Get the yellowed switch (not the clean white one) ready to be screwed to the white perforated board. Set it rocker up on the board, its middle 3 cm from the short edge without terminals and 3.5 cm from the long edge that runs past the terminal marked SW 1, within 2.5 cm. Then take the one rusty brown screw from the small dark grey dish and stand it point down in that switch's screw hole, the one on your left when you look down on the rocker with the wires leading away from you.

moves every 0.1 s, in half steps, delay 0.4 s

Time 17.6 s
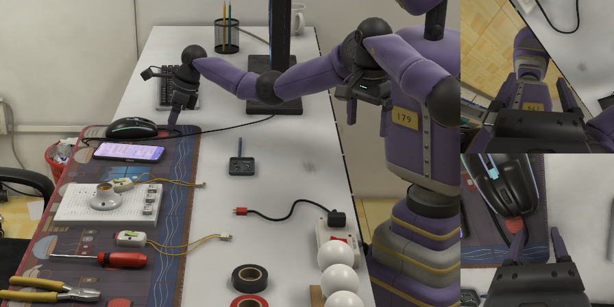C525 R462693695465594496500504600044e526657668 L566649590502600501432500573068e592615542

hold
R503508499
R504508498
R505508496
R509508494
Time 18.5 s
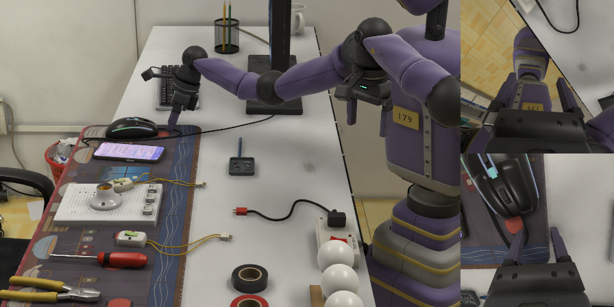C525 R462693695464593496500504600043e526658667 L566649590502600501432500573068e591615542

R532514488
R531516487
R528518488
R522518489
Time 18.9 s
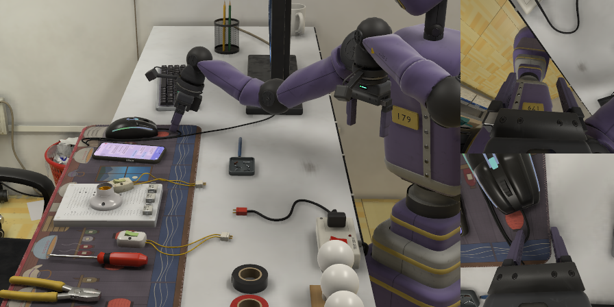C525 R465693694463593497501504600044e528663665 L566649590502600501432500573068e592615542

hold
hold
hold
R514518490
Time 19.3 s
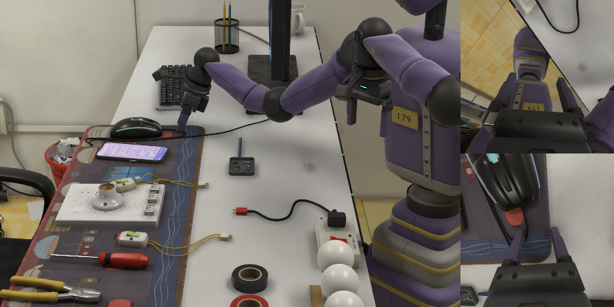C525 R468693693462593497502504600045e530666664 L566649590502600501432500573068e592615542

hold
hold
hold
R517516490
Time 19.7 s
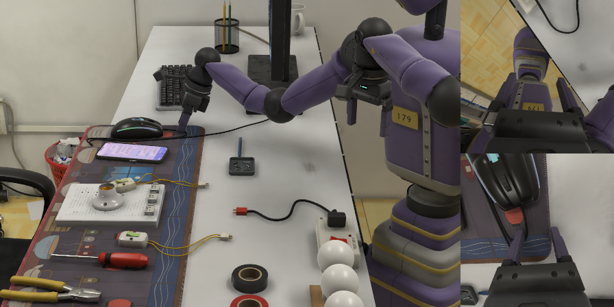C525 R468693693462593497502504600045e530666664 L566649590502600501432500573068e592615542

R522516489
R529516486
R530518484
R530518484
